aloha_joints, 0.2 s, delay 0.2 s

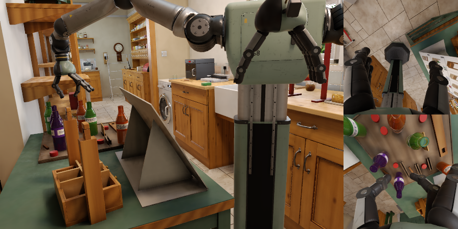R joints 18 125 -86 65 -40 56 -45, 41 -844 1075, 0 4 -100, -24 97 3, 41, tips 0 -31 145, 23 103 129, 0 28 146, -23 103 129. L joints 128 4 -105 90 -77 37 -94, 484 -41 1176, 0 0 -100, 0 -100 0, 126, tips 0 76 145, 23 -74 147, 0 -74 147, -23 -74 147. Torso joints 781. Base. Camera 1036 -131 1227, -95 -23 -23, -22 97 -5
[2.226, 0.062, -1.838, 1.574, -1.347, 0.654, -1.643, 1.00, 0.000, 0.076, 0.145, 0.023, -0.074, 0.147, 0.000, -0.074, 0.147, -0.023, -0.074, 0.147, 0.319, 2.176, -1.495, 1.138, -0.702, 0.972, -0.789, 0.32, 0.000, -0.031, 0.145, 0.023, 0.103, 0.129, 0.000, 0.028, 0.146, -0.023, 0.103, 0.129, 0.781, 0.000, 0.000, 0.000]

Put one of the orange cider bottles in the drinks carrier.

[2.226, 0.061, -1.839, 1.572, -1.347, 0.654, -1.644, 1.00, 0.000, 0.076, 0.145, 0.023, -0.074, 0.147, 0.000, -0.074, 0.147, -0.023, -0.074, 0.147, 0.447, 2.158, -1.794, 1.008, -0.532, 1.050, -1.001, 0.33, 0.000, -0.030, 0.145, 0.023, 0.102, 0.129, 0.000, 0.028, 0.146, -0.023, 0.103, 0.129, 0.781, 0.000, 0.000, 0.000]
